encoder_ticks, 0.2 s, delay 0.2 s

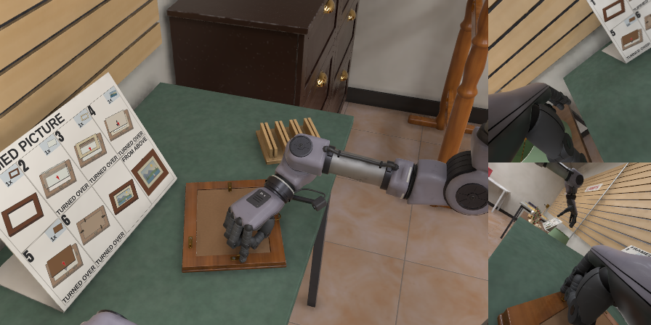R joints 5 -7 90 52 -68 -72, 484 -39 882, 21 40 -89, 42 79 45, 0, tips 21 44 80, 20 47 125, 5 43 74, -11 40 66, -27 38 60. L joints 22 23 85 23 -70 -2, 593 425 989, 0 0 -100, -100 0 0, 96, tips 15 12 123, 26 -105 124, 5 -106 125, -16 -106 122, -40 -102 103. Torso joints 582. Camera 247 604 1667, 26 -74 -62, -94 -33 -1
2101,1964,3071,2639,1280,1224,0,21,44,80,20,47,125,5,43,74,-11,40,66,-27,38,60,2298,2304,3013,2312,1249,2024,96,15,12,123,26,-105,124,5,-106,125,-16,-106,122,-40,-102,103,582

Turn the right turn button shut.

2101,1983,3075,2657,1278,1227,0,21,44,80,20,47,125,5,44,75,-11,40,66,-27,38,60,2298,2304,3013,2311,1249,2024,96,15,12,123,26,-105,124,5,-106,125,-16,-106,122,-40,-102,103,582
